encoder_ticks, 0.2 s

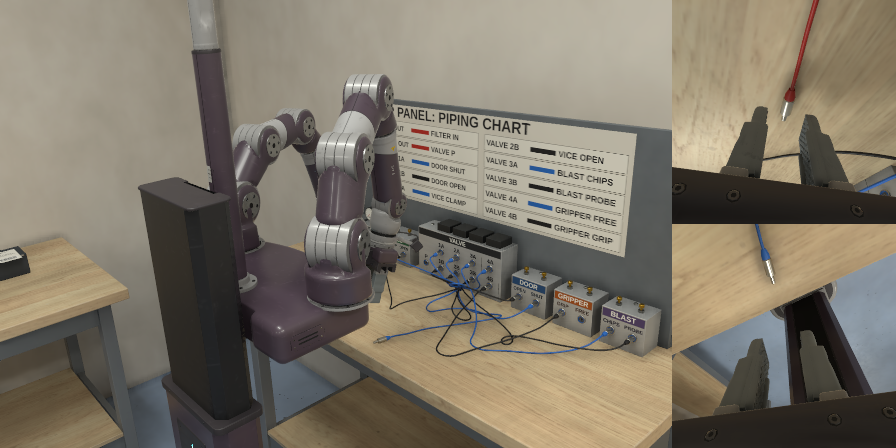R joints -27 20 24 121 23 27 -158, 268 -40 142, -24 8 -97, -28 -96 0, 32. L joints 20 45 29 83 37 33 -133, 463 254 52, 5 -33 -94, 99 17 -1, 32. Torso joints 799. Base. Camera -622 -1046 802, 59 74 -34, 77 -64 -6
1746,2279,2319,3428,2308,2358,245,32,2271,2559,2373,2990,2470,2427,537,32,799,0,0,2048

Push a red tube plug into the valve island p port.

1746,2274,2315,3430,2303,2364,251,32,2266,2602,2378,2955,2480,2418,521,32,796,0,0,2048
